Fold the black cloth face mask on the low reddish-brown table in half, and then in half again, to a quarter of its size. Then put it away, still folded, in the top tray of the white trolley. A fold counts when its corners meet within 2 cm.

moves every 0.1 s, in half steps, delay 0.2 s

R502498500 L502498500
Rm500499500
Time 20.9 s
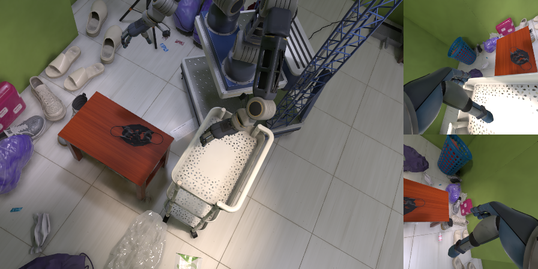C564 R476771469500600500404500472081t513490603i518589604m503589605r489590602e550674519 L552761369500600500596500528080t513510603i518411604m503411605r489410602e584674443

Ri498500500m500484499r500491501
Ri496500500m500463488r500464495
Ri496500500m501453468r502447473
Ri497500500m502465463r502458456
Rm501485474
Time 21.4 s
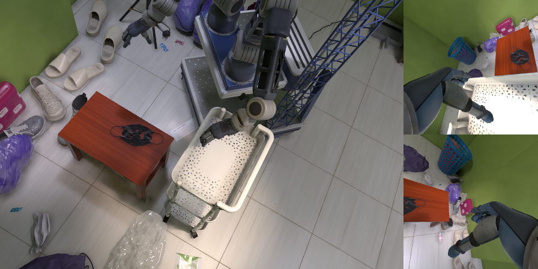C564 R476771469500600500404500472068t513490603i514589604m504552592r489552595e550674519 L552761369500600500596500528080t513510603i518411604m503411605r489410602e584674443

Rr501496482
Rm500499495r500499494
Rm500500496r500500496
R500498500
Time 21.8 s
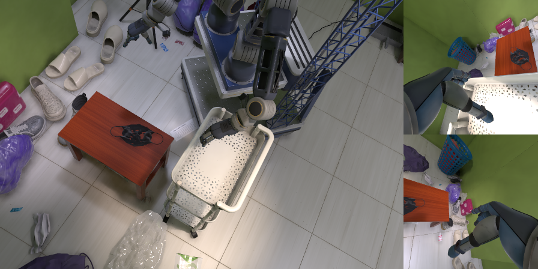C564 R476771469500600500404500472061t513489603i513589604m505536566r492533559e550674519 L552761369500600500596500528080t513510603i518411604m503411605r489410602e584674443

R497502495498498500500r500501498
R491506487498496501500
R483512477498494501500
R477518468496492501500
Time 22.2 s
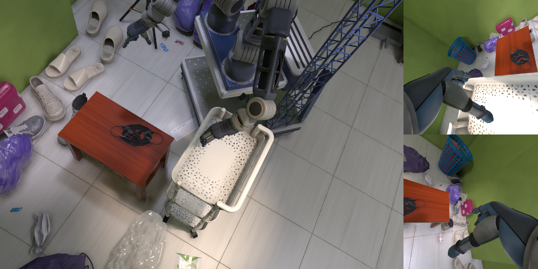C564 R475772467500600499404500471061t513489603i513589604m505537563r491534556e548674517 L552761369500600500596500528080t513510603i518411604m503411605r489410602e584674443

R471522460494490501500
R466530453493486502500e464524452
R464538446493484502500e463532442
R464542438493480502500
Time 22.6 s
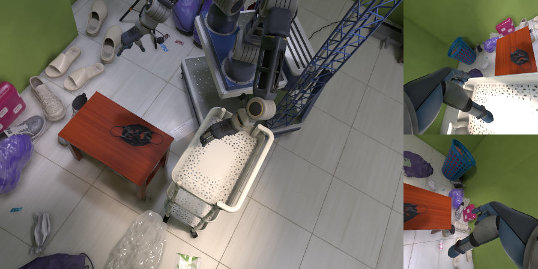C564 R469778458500600496407498463061t513489603i513589604m505537563r491534556e541678510 L552761369500600500596500528080t513510603i518411604m503411605r489410602e584674443

R462548435495478505500
R465556434495476505500
R472564429495474505500e469562416
R476568430497470505500e478570412
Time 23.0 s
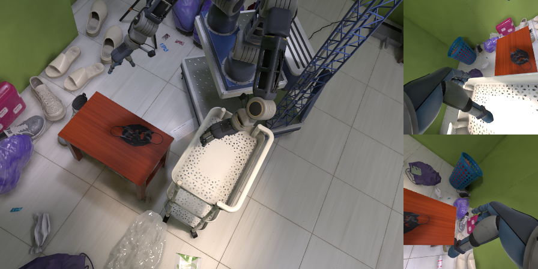C564 R461789444498600492415494448061t513489603i513589604m505537563r491534556e531688496 L552761369500600500596500528080t513510603i518411604m503411605r489410602e584674443

R486572429499466506500e481576415
R494576433501466506500e486580421
R501578435501464506500e494584422
R511578439503462505500e499586428
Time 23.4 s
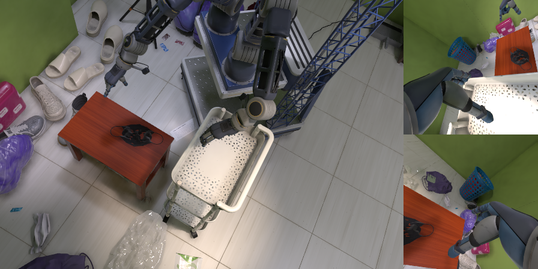C564 R457806428497599490430491429061t513489603i513589604m505537563r491534556e526705478 L552761369500600500596500528080t513510603i518411604m503411605r489410602e584674443

R522578444503462505500e503586435
R529576449503462503500e509584445
R533574458506464501500e512582451
R537568466506466499500e514576458
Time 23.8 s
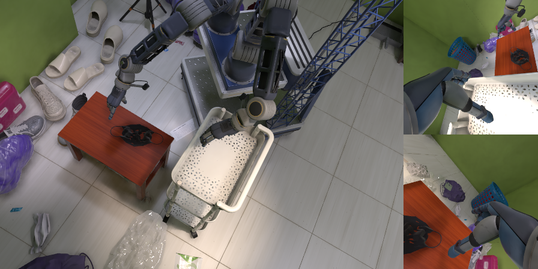C564 R461824415497600492454492412061t513489603i513589604m505537563r491534556e527723464 L552761369500600500596500528080t513510603i518411604m503411605r489410602e584674443

R538560470506468499500e517568465
R538554478506470499500e515560473
R535546484506476499500e513550479
R528536488504482499500e512540484
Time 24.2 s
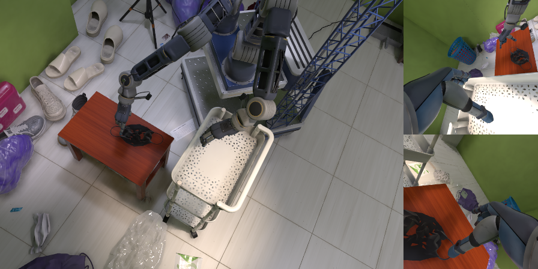C564 R469838409499600497477497403061t513489603i513589604m505537563r491534556e530739456 L552761369500600500596500528080t513510603i518411604m503411605r489410602e584674443

R520524493502486499500e509530490
R513514497502490499500
hold
hold
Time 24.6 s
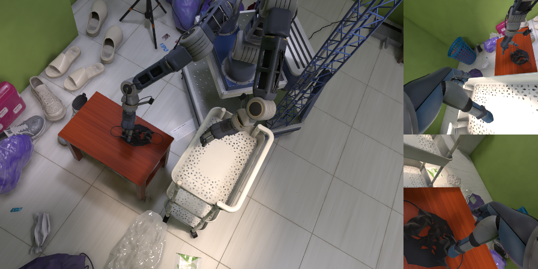C564 R474844407500600500489500401061t513489603i513589604m505537563r491534556e532745453 L552761369500600500596500528080t513510603i518411604m503411605r489410602e584674443

hold
hold
R502496500
R501494502
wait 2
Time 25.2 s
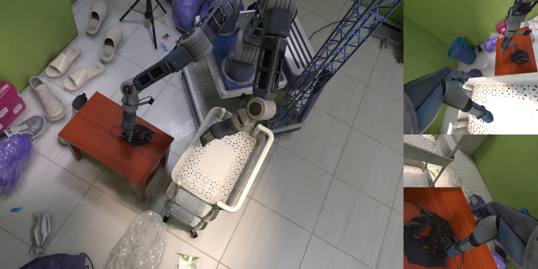C564 R474844407500600500489500401061t513489603i513589604m505537563r491534556e532745453 L552761369500600500596500528080t513510603i518411604m503411605r489410602e584674443

hold
R503516495t500507501i500493501
R507536489t500511498i500489497
R508552485498502500500t500512494i500486490
R511560482t500512488i500488487
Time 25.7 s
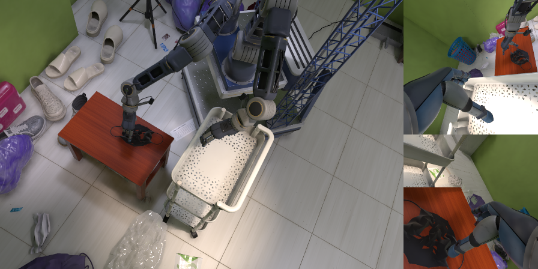C564 R474847406500600500489500401054t513493604i513584605m505537563r491534556e532748453 L552761369500600500596500528080t513510603i518411604m503411605r489410602e584674443

R511564480500502502500t500511488i500490490
R511564482t501512493i501490496e501560496
R510558486t501511497i501490499e502556500
R507548489t501511499i501495500e499546504
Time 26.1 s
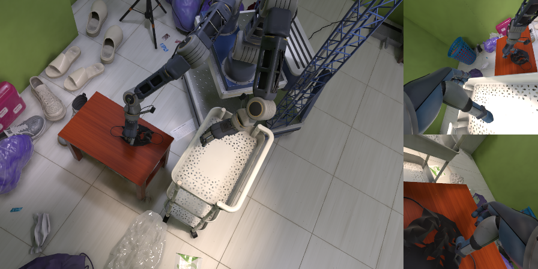C564 R476860402500600500487500401030t513509592i513567592m505537563r491534556e531760453 L552761369500600500596500528080t513510603i518411604m503411605r489410602e584675443

R504536493i501495500
R502528499t499500499i500498499
R500516500t500503498i501490496m501500498r500500498
R500510500t501500500i500498500m501500500r500499500
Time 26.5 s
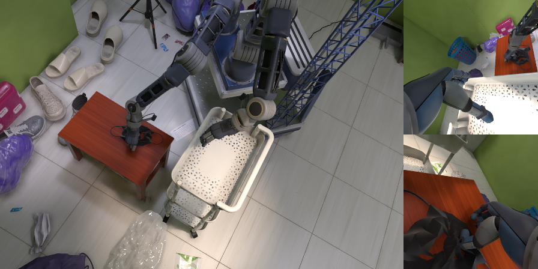C564 R477871400500600500487500401014t514521591i514559592m505537563r491534556e530769453 L552761369500600500596500528080t513510603i518411604m503411605r489410602e584674443

Rt501502500r500500501
R500500502t501505499i501495500m500500499r501500500
Rt500501501i500501501m499500500r500501500
hold
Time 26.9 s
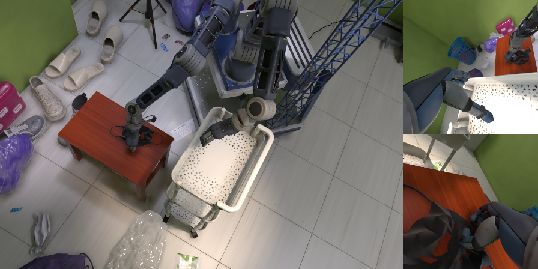C564 R477873400500600500487500401011t514522590i515555591m506537562r492534556e529770454 L552761369500600500596500528080t513510603i518411604m503411605r489410602e584674443

Rt500498501m500500501
Rt500503501i500496501
Ri500496501r500499500
Ri500496500
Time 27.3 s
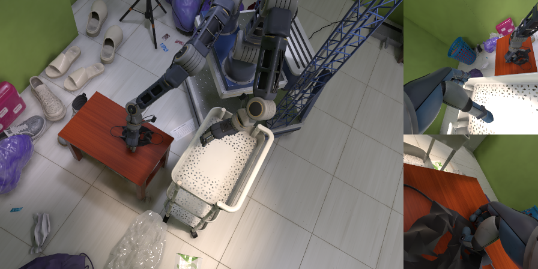C564 R477873400500600500487500401009t515524590i515555591m505537562r492534555e529770454 L552761369500600500596500528080t513510603i518411604m503411605r489410602e584674443

Rt500503500i500495500
hold
Ri501495500
Rt500497500i501495500
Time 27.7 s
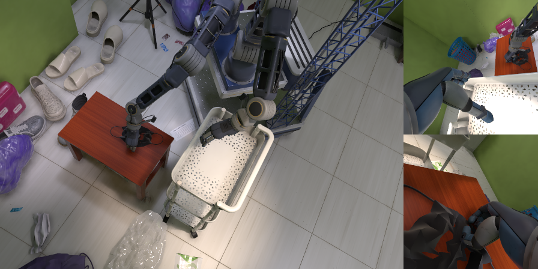C564 R477873400500600500487500401002t515528590i515549591m505537562r492533555e529770454 L552761369500600500596500528080t513510603i518411604m503411605r489410602e584674443

hold
R501502502i500496500
Ri500496500
R501502502
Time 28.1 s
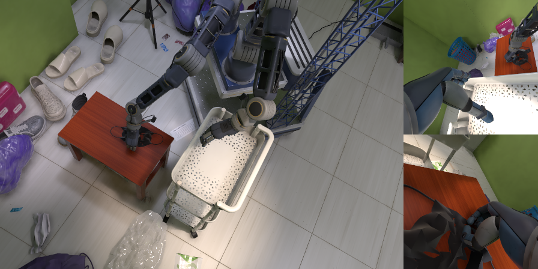C564 R477873400500600500487500401001t515527590i516544591m505537562r492533555e529770454 L552761369500600500596500528080t513510603i518411604m503411605r489410602e584674443

Rt500500501i500499500
Rt500504499i500498498m500500499r500501499
Rt501505499i501497498m500500497r500500497
hold
Rt501504500i501497499m500500497r500500498
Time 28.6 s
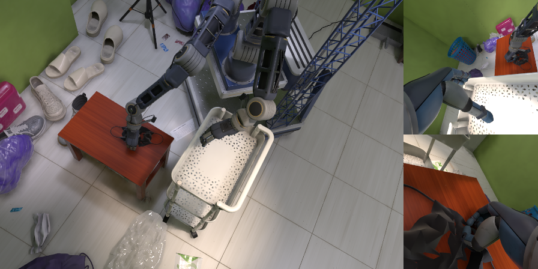C564 R477873400500600500487500401000t515528589i517540590m505537561r492534554e529770454 L552761369500600500596500528080t513510603i518411604m503411605r489410602e584674443

Rt500504500m500500497r500500498
Ri500497498r500500498
Ri499496498m500500497r500500498
Rr500501498
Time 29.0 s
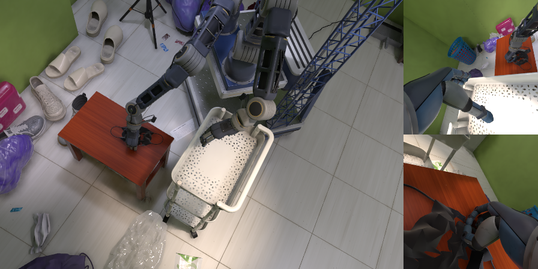C564 R477873400500600500487500401000t514529589i518540590m505537557r492534551e529770454 L552761369500600500596500528080t513510603i518411604m503411605r489410602e584674443

Rm500500498
R500498500t501504499m500501498r500501499
R501494502r500501499
R501490502r500501499
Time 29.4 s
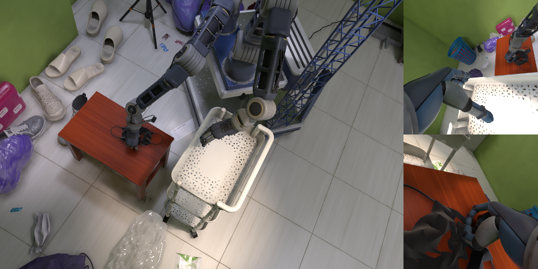C564 R477873400500600500487500401000t514529590i519539591m505537555r492535549e530770454 L552761369500600500596500528080t513510603i518411604m503411605r489410602e584674443

R501482502500502498500
R501472506
R503466513
R504462519
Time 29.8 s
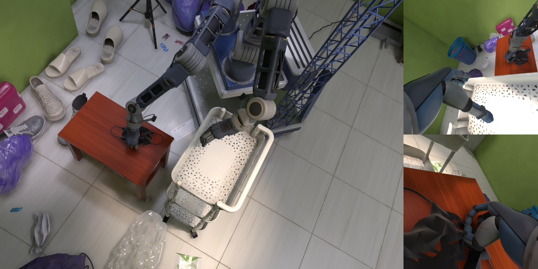C564 R477869401501600500486500401000t514529590i519539591m505538554r492536548e530766453 L552761369500600500596500528080t513510603i518411604m503411605r489410602e584674443

R504464526496500501500
R505470532489500502500
R507480539487500501500
R507486541485500503500
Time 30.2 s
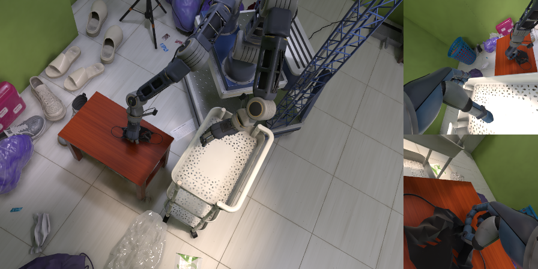C564 R478862406500600496486496401000t514529590i519539591m505538554r492536548e531757452 L552761369500600500596500528080t513510603i518411604m503411605r489410602e584674443

R504488534487498503500e498490501
R502492525489500502500e498496501
R503494513e500498500
hold
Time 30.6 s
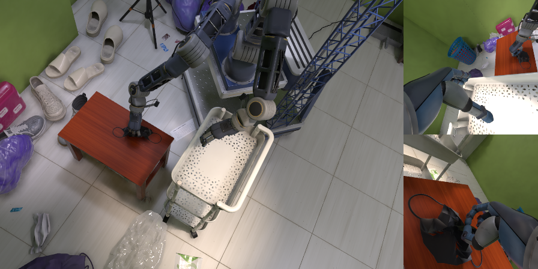C564 R479860413498599487487486402000t514529590i519539591m505538554r492536548e530754453 L552761369500600500596500528080t513510603i518411604m503411605r489410602e584674443

hold
hold
hold
hold
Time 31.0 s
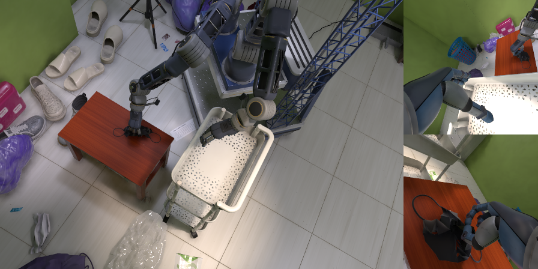C564 R479860413498599486486486402000t514529590i519539591m505538554r492536548e531754453 L552761369500600500596500528080t513510603i518411604m503411605r489410602e584674442

hold
hold
R501502513496498501500
R503504523494498501500
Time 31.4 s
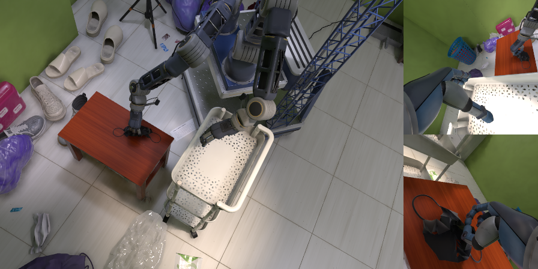C564 R479860413498599486486486402000t514529590i519539591m505538554r492536548e531754453 L552761369500600500596500528080t513510603i518411604m503411605r489410602e584674442

R504506534489500502500
R505508538487500503500
R507514541487500503500
R505520538487498501500
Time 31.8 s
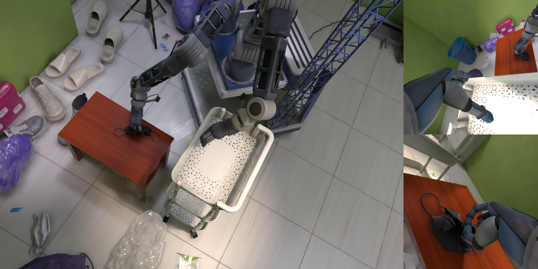C564 R480861420497598479487479403000t514529590i519539591m505538554r492536548e528755454 L552761369500600500596500528080t513510603i518411604m503411605r489410602e584674442

R504526534485500501500
R504528528487500501500t501505499e486538509
R503524523491500502500 Le500500500
R503518515494500501500
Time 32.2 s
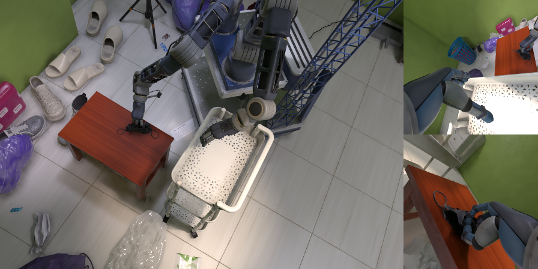C564 R481867427496595469488469406000t514530590i519539591m505538554r492536548e524762456 L552761369500600500596500528080t513510603i518411604m503411605r489410602e584673442

R502510509496500499500
hold
hold
hold
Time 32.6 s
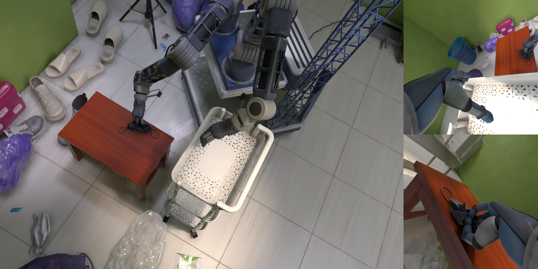C564 R481870429496594466488466407000t514530590i519539591m505538554r492536548e523765457 L552761369500600500596500528080t513510603i518411604m503411605r489410602e584674442

hold
Rt501503499i498497498m500500501
Rt500499499i497503499m500499504r500499503
Rt500494500i497512500m500500505r500499505
Rt500493500i497516500m500500505
Rt500493501m500500505r500499504
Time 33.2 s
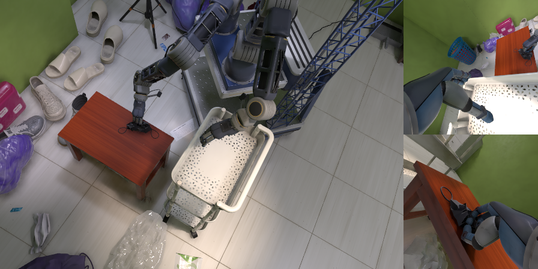C564 R481870429496594466488466407000t514528590i517544591m505537557r492535551e523765457 L552761369500600500596500528080t513510603i518411604m503411605r489410602e584674442

Rt500497501r500499503
Rt500499500
hold
hold
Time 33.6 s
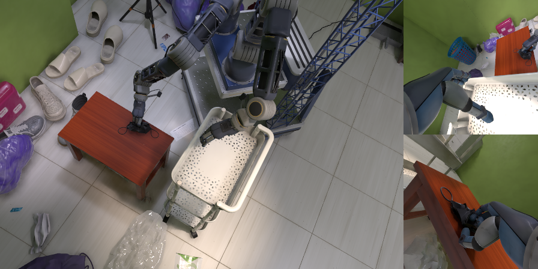C564 R481870429496594466488466407012t514522591i515557591m505537562r492534555e523765457 L552761369500600500596500528080t513510603i518411604m503411605r489410602e584674442

hold
R501494502502500500500
R503486505504500501500
R503476505508500500500
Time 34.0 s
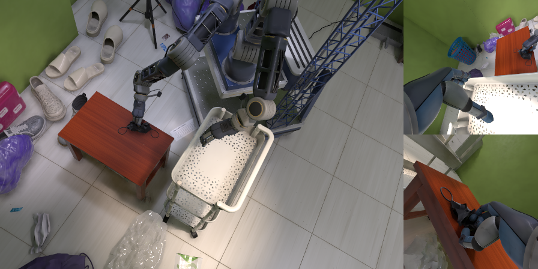C564 R481869429496594467488467406012t514522590i515557591m505537562r492534555e523765457 L552761369500600500596500528080t513510603i518411604m503411605r489410602e584674442

R503468505515500499500
R505456489519500498500
R508444465523498497500
R511438447525496498500e547438483
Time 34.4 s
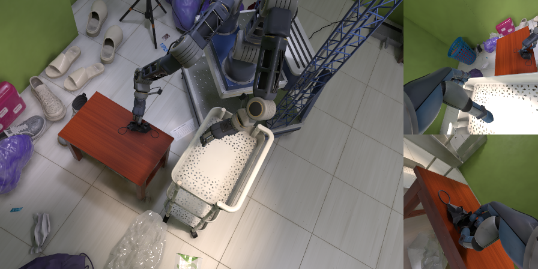C564 R482863429497597477488476404012t514522590i515557591m505537562r492534555e527756455 L552761369500600500596500528080t513510603i518411604m503411605r489410602e584674442

R511436439525496498500
R509444447523498497500
R507456461517498498500
R504472476510498500500
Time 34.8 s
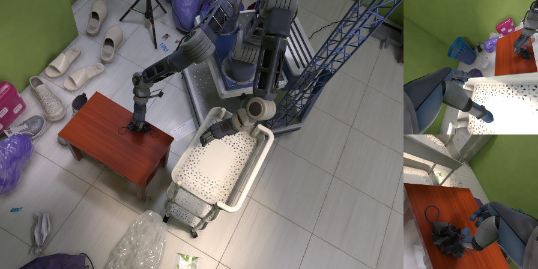C564 R484850417499600495490495401012t514522590i515557591m505537562r492534555e536743452 L552761369500600500596500528080t513510603i518411604m503411605r489410602e584674443

R503486488 L501498502
R500496498502500500500
hold
hold
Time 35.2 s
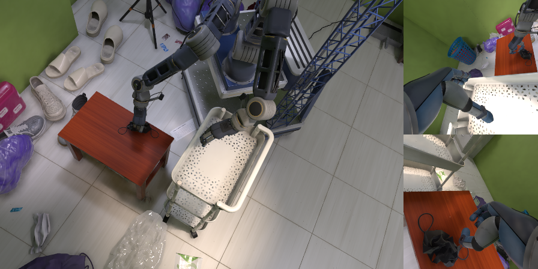C564 R484847414499600500491500400012t514522590i515557591m505537562r492534555e538740452 L552761369500600500596500528080t513510603i518411604m503411605r489410602e584674443

R508506500498492500500t500499500
R516514500500482500500
R523522499500474500500
R527528498500468498500e497532495
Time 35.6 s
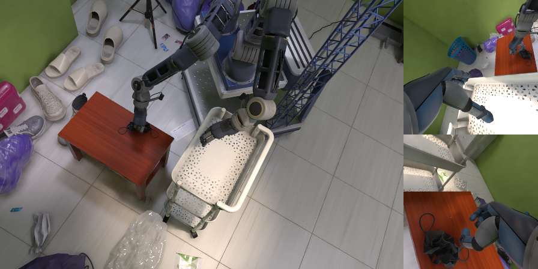C564 R486848414499600500497500400013t514522590i515557591m505537562r492534555e537742452 L552761369500600500596500528080t513510603i518411604m503411605r489410602e584674443

R530530497500466498500
R531530499500466500500
R529528499498468500500
R530528497498468500500
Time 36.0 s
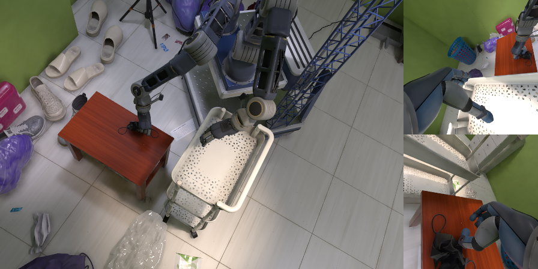C564 R492855414500600500522500402013t514522590i515557591m505537562r492534555e536748451 L552761369500600500596500528080t513510603i518411604m503411605r489410602e584674443

R529528499500466500500
R527528498500466500500
R527530498500466500500
R527530498500468500500
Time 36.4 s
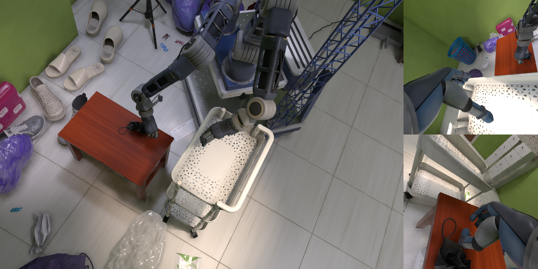C564 R498862413500600500546500411013t514522590i515557591m505537562r492534555e535755451 L552761369500600500596500528080t513510603i518411604m503411605r489410602e584674443

R523528497500474500500
R516526500500482500500e504532499
R508524500500490500500e500532500
R504522501e500524502
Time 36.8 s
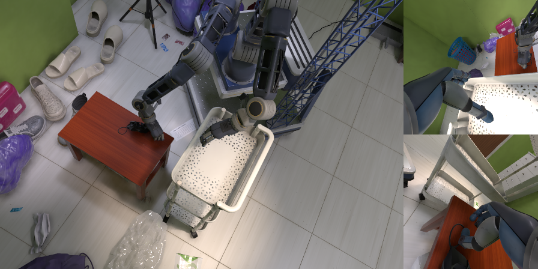C564 R503869412500600500563500422013t514522590i515557591m505537562r492534555e536763450 L552761369500600500596500528080t513510603i518411604m503411605r489410602e584674443

R502516500
R500510500
R500504500
hold
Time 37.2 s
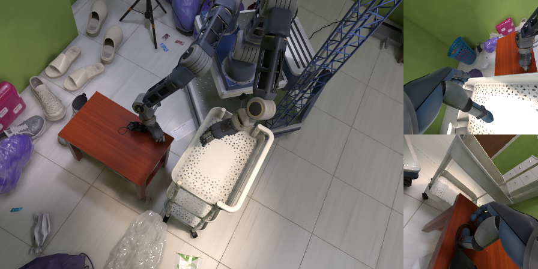C564 R503873412500600500564500423013t514522590i515557591m505537562r492534555e535767451 L552761369500600500596500528080t513510603i518411604m503411605r489410602e584674443

hold
Rt500505500i500496501
hold
R500502502i500496501
Ri500496500
Rt500501500i500496500
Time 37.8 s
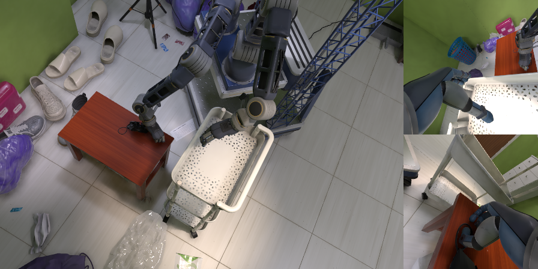C564 R503873412500600500564500423007t514525590i515553591m505537562r492534555e535767451 L552761369500600500596500528080t513510603i518411604m503411605r489410602e584674443

R501500502t500497500i500496500
Ri500496501
Ri500496501
Ri500496501
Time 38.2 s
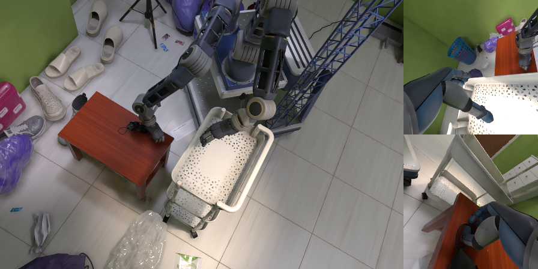C564 R503873412500600500564500423005t514526590i515549591m505537562r492534555e535767451 L552761369500600500596500528080t513510603i518411604m503411605r489410602e584674443

R500502502i500496500
Rt500501500i500499500
Rt500504499i500498499m500500499r500500499
R499500504t501505499i501498499m500500497r500500497
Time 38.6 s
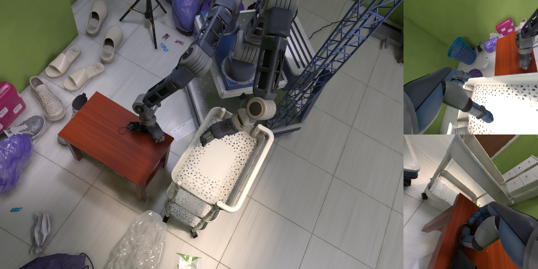C564 R504873412500600500564500423004t514524590i516544591m506537562r492534555e535767451 L552761369500600500596500528080t513510603i518411604m503411605r489410602e584674443

hold
R500500502t500503499i500497499m500500497
R502500500t500503500m500500497r500500498
R502500500i500498500r500500498
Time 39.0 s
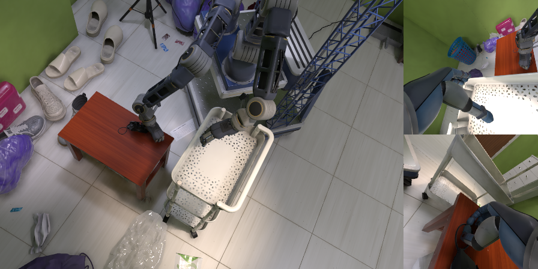C564 R503873412500600500564500423000t515529589i517542590m506537559r492534553e535767451 L552761369500600500596500528080t513510603i518411604m503411605r489410602e584674443

R500500500t500503500i500498500m500500497r500500498
R500502500i500497500r500500498
Rt500503499m500500498r500501498
Rt500504499
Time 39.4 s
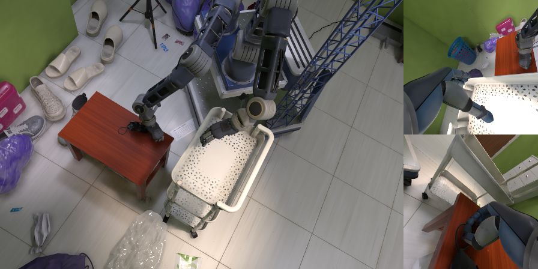C564 R503873412500600500564500423000t515530590i516540590m506537555r492534550e535767451 L552761369500600500596500528080t513510603i518411604m503411605r489410602e584674443

Rr500501499
Ri500497499r500501499
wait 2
R500494502
R500490502
R500482500500502500500t501505499i501496498
R500474502500504500500
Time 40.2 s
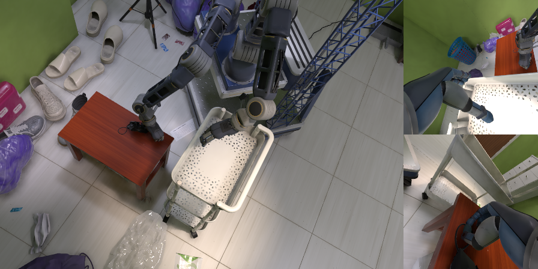C564 R503872413500600500564500423000t514530590i516540591m506537555r492535548e535766451 L552761369500600500596500528080t513510603i518411604m503411605r489410602e584674443

R496460507500512500500
R491450510500522500500t500505498
R487448509500526500500
R485450511500528500500
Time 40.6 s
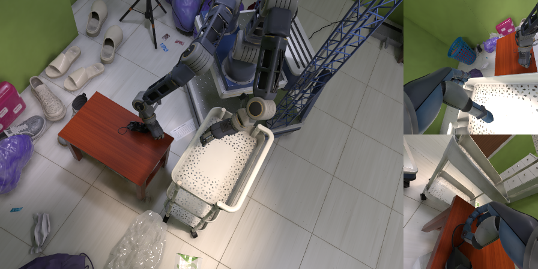C564 R502866413500600500558500419000t515531591i518540591m506537555r492535548e536758450 L552761369500600500596500528080t513510603i518411604m503411605r489410602e584674443

R476454513500530500500i500495497
R470456513500532500500
R464460514500534500500e501468504
R462466513500534502500
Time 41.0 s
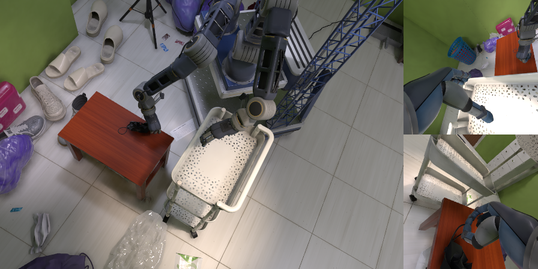C564 R498856416500600500539500408000t514530591i516540592m506537555r492535548e537747451 L552761369500600500596500528080t513510603i518411604m503411605r489410602e584674443

R460472511500534502500
R461478509500534500500
R461484509500534500500
R461486509500532500500
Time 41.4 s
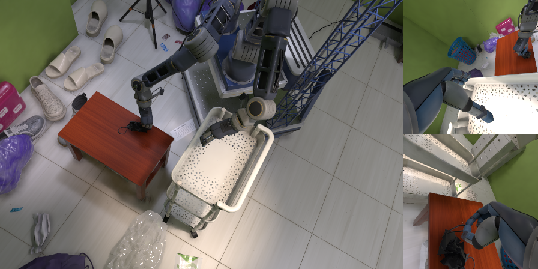C564 R489849418500600500513500401000t514530591i516540592m506537555r492535548e536742452 L552761369500600500596500528080t513510603i518411604m503411605r489410602e584674443

R468490507500526500500
R476492505500520500500
R487496503
hold
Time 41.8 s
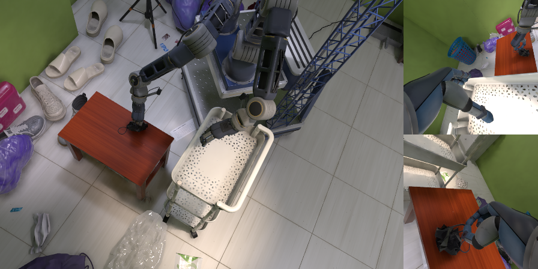C564 R482847420500600500491500400000t514530591i516540592m506537555r492535548e534740454 L552761369500600500596500528080t513510603i518411604m503411605r489410602e584674443

R502498500500500502500
hold
hold
hold
